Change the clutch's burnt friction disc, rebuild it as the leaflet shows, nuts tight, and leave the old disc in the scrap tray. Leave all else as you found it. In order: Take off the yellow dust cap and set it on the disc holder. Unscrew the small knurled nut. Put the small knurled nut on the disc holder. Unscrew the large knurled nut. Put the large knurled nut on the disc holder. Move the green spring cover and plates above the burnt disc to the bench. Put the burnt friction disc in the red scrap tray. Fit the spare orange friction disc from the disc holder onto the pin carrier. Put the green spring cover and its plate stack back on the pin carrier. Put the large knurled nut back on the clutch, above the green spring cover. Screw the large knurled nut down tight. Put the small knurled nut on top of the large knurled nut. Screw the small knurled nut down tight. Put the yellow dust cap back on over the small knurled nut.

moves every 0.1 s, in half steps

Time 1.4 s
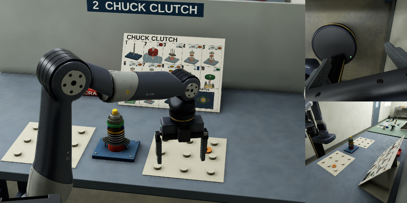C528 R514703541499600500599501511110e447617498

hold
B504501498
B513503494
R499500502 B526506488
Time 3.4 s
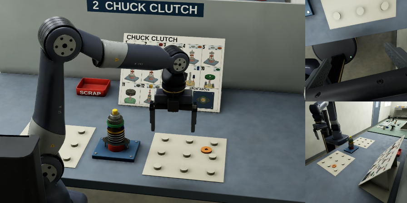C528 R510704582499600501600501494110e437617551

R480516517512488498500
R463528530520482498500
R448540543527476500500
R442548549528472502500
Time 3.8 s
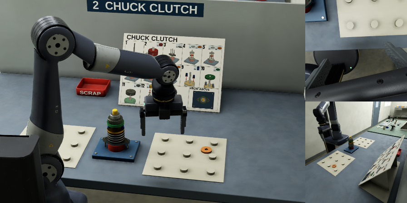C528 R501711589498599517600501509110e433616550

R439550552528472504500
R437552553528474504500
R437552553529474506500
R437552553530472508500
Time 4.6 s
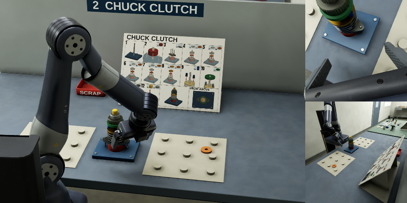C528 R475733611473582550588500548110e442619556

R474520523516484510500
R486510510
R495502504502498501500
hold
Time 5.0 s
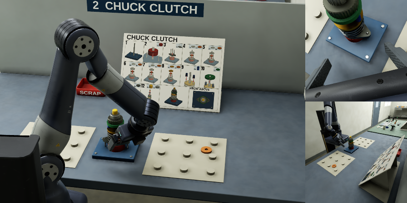C528 R472735613468579552585500553110e447621559

hold
R499484502493500496460
R496464507483500491460
R491436517474500485460
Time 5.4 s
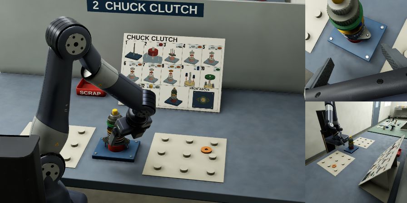C528 R472730614472585545585501553093e442619558

R487414525467500481460
R483402532464500478460
R481404539464500478460
R478424544464502480463
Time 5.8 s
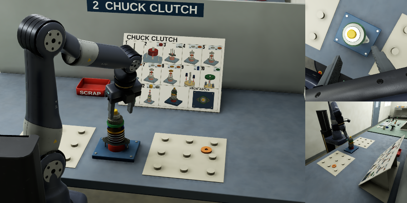C528 R467709622488597520585500553057e426615553

R477448547465502481500
R479478542472500484500
R485502532480500489500
R493506517490500495500
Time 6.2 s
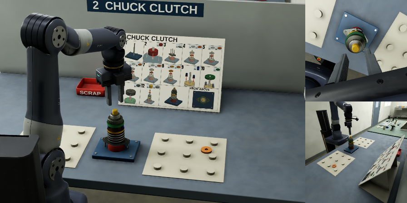C528 R463705630499600501585501552034e426616559

R497502505
hold
hold
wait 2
R501500498
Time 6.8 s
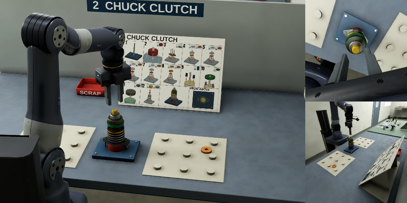C528 R463705630499600501585500552034e426617560

hold
hold
hold
R499516498
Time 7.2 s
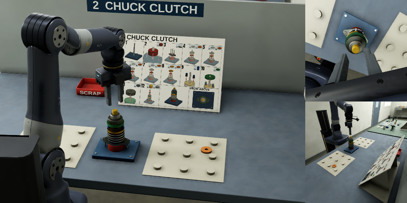C528 R463706630499600501585500552034e426617560

R499532496498500501500
R499536498
R500532500
R500524500
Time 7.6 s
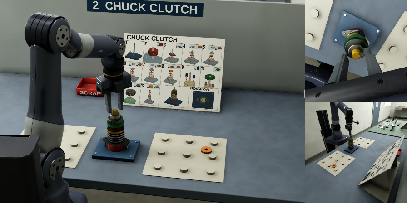C528 R463713629499600500585501552034e428617563

R499516498500502500474
R499508498
hold
hold
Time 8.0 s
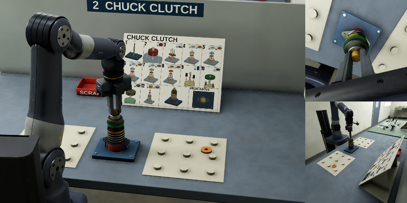C528 R463715629499600500586501552017e428618564

hold
hold
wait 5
R500492500
R500486500
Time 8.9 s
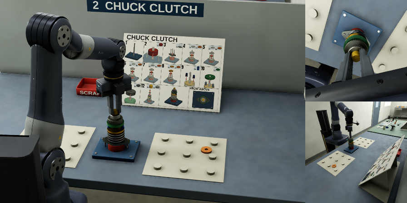C528 R463715630499600500586501552017e428618564

R499476498
R498472499
R490470501500510500500
R478474505500520500500
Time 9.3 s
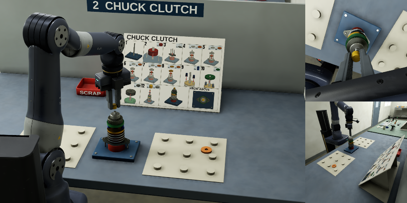C528 R462709630499600500587501549017e427617561

R459492510500532500500
R442512516500540500500
R429530520500544500500
R420544520501546502500
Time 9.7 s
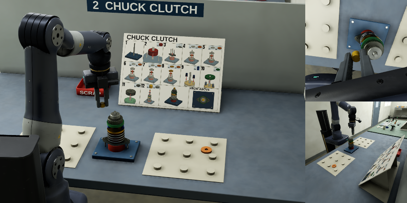C528 R450711633500600500597500522017e424617561

R422558520501546502500
R428564518501546502500
R432570517501546502500
R440574514501544502500
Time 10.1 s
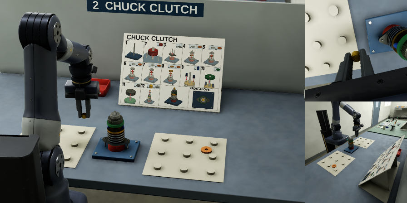C528 R434724637500600499599500488017e422618569

R447582512501546502500
R457584511502544501500
R473576506502536499500
R488564502500526500500
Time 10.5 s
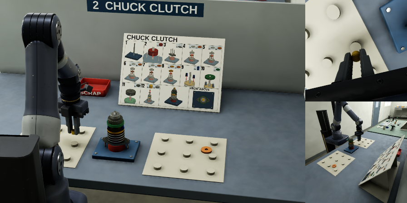C528 R425743639500600500590500457017e420623581

R496546501
R500530500501504502500
R501514498
R501508498500500500517
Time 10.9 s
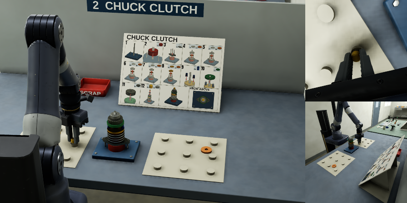C528 R424750639499600500587501452017e421626587

hold
hold
hold
hold
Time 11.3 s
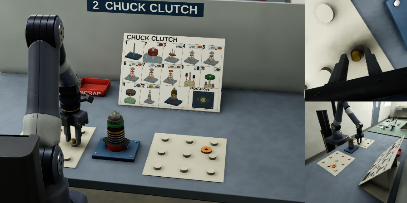C528 R424751639499600500588500452034e421626587

hold
R500492500500518500500
R500484500500540500500
R501476498500560500500
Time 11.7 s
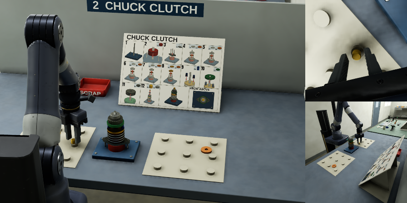C528 R424748639499600500576500435034e421625586

R503466497500576500500
R510446497500584500500
R517426495500586500509
R534414489500586500500
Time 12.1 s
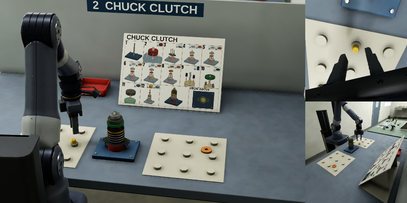C528 R427735638500600500523500403042e421621578

R550412487500586500500
R564416483500586500500
R571424480500586500500
R581430479500586500500
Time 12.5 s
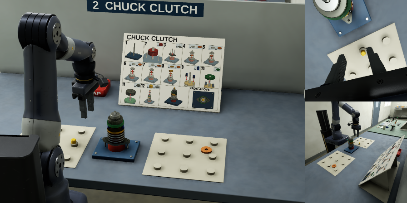C528 R441717635499600500458500409043e422617565

R585440476498586501500
R589452475498586501500
R585468478499586498500
R566496482499584498500
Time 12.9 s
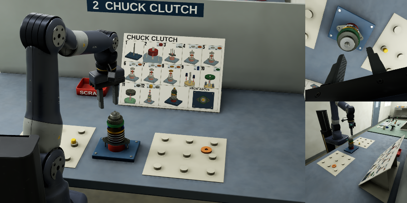C528 R460708630499600500411500454043e425617561

R540520488498584501500
R519534494500586500500
R506536500499584498500
R500530500499566498500
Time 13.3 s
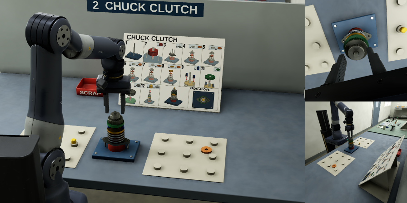C528 R463715629499600500401499515043e428617564

R498522499500548500500
R499514498500526500500
R500508500500508500477
R500504500
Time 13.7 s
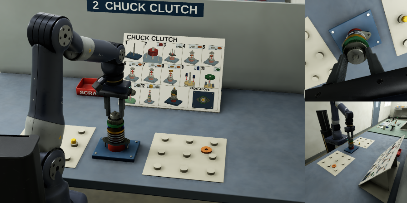C528 R463718629499600500405500531034e429618565

hold
hold
hold
hold
R499500498500456500500
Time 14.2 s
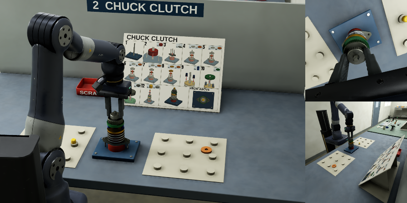C528 R463718629500600500404500527033e429618565

R499500498500412500500
R499500498500396500500
R499500498500394500500
R499500498500396500500
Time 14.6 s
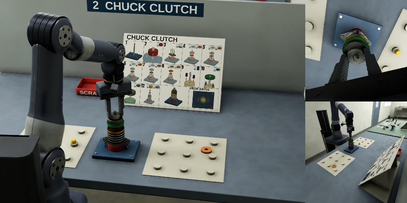C528 R463718629499600500412499452033e429618565

R499500498500396500500
R500500500500398500500
R500500500500396500500
R500500500500396500500
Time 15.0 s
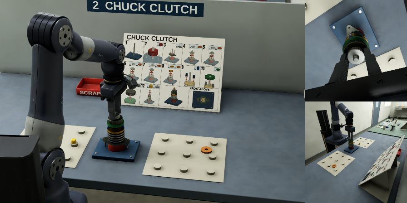C528 R463718629499600500472500404033e429618565

R500500500500396500500
R500500500500394500500
R500500500500396500500
R500500500500398500500
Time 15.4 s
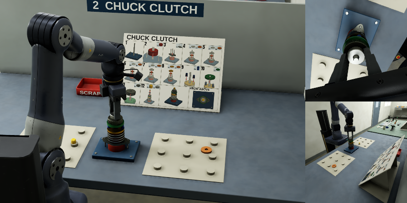C528 R463718629499600500548500412033e429618565

R500500500500396500500
R500500500500396500500
R500500500500396500500
R500500500500396500500
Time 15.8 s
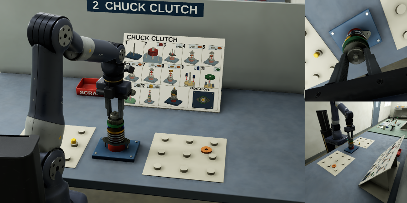C528 R463718629499600499596501473033e429618565

R500500500500396500500
R500500500500398500500
R500500500500396500500
R500500500500396500500
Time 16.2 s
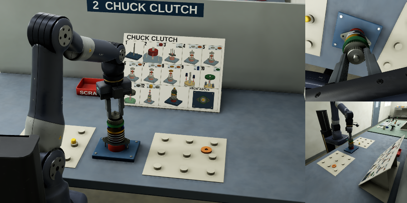C528 R463718629499600499587501549033e429618565

R498500501500398500500
R498500501500398500500
R498500501500396500500
R498500501500398500500
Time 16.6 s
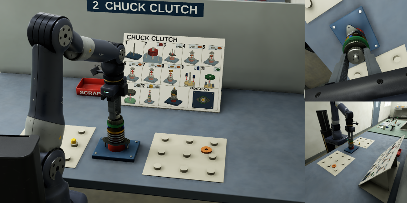C528 R463718629500600499527501596033e429618565

R498500501500396500500
R498500501500398500500
R498500501500394500500
R498500499500396500500
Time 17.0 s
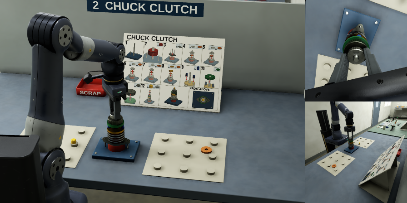C528 R463718629500600500451500587033e429618565

R499500498500404500510
R499500498500440500508
hold
R500500500500496500500
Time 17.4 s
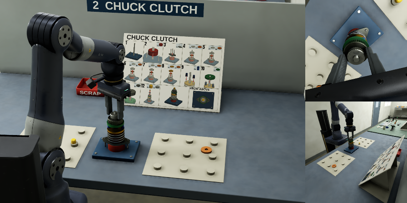C528 R463718629500600500423500564041e429618565

hold
hold
hold
R499500498500548500500
R499500498500594500500
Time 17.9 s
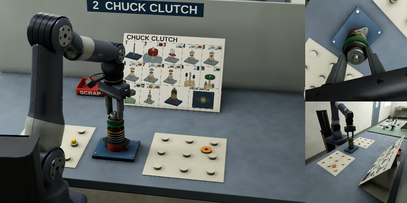C528 R463718629500600499433500574041e429618565

R500498500500608500500
R500498500500610500500
R500500500500610500500
R499500498500610500500
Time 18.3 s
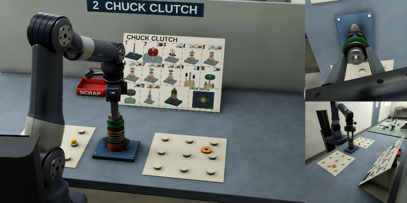C528 R463718629499600499510501600041e429618565

R499500498500610500500
R502500499500610500500
R502500499500608500500
R500498500500608500500
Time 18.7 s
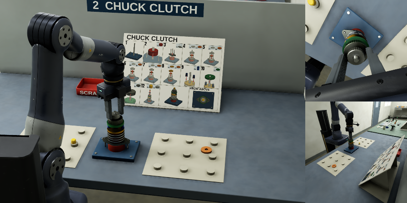C528 R463718629499600499580501560041e429618565

R499498498500608500500
R499500498500610500500
R500500500500610500500
R500500500500610500500
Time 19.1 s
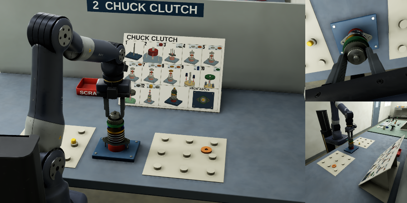C528 R463718629499600499598500481041e429618565

R500500500500610500500
R499500498502608499500
R499498498502610499500
R499498498501610502500
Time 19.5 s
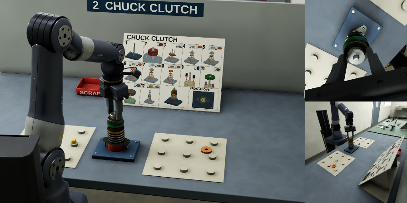C528 R463718629500600500561500420041e429618565

R502500499501610502500
R502500499500610500500
R500500500500608500500
R500498500500600500500
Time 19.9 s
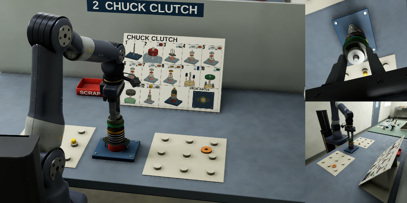C528 R463718629499600500481500402041e429618565

R500498500500564500500
R499500498
hold
R500500500500500500480
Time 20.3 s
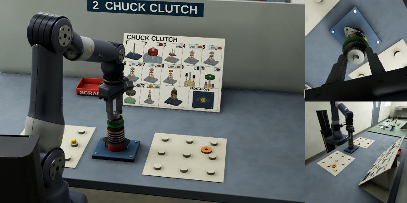C528 R463718629499600500446499416041e429618565

hold
hold
hold
hold
hold
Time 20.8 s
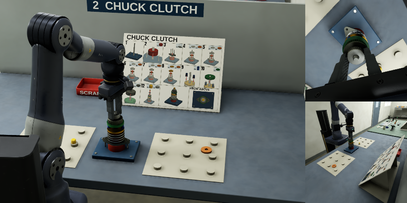C528 R463718629499600500446499416033e429618565

R499498498500454500500
R499498498500406500500
R500498500500392500500
R500498500500392500500
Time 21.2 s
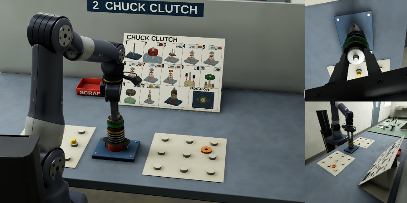C528 R463718629499600499508499400033e429618565

R500498500500390500500
R500498500500390500500
R500498500500390500500
R500498500500390500500
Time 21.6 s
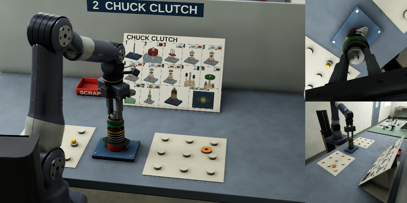C528 R463718629499600499579500439033e429618565

R500498500500390500500
R500498500500392500500
R500498500500392500500
R500498500500390500500
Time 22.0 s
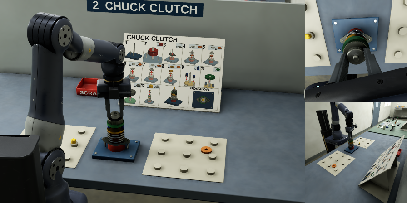C528 R463718629499600499600501507033e429618565

R498498501500388500500
R498498501500390500500
R498498501500392500500
R498498501500390500500
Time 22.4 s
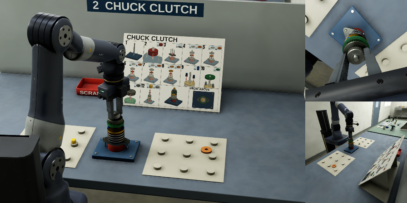C528 R463718629500600499562501579033e429618565

R498498501500388500500
R498498501500390500500
R498498501500390500500
R498498499500392500500
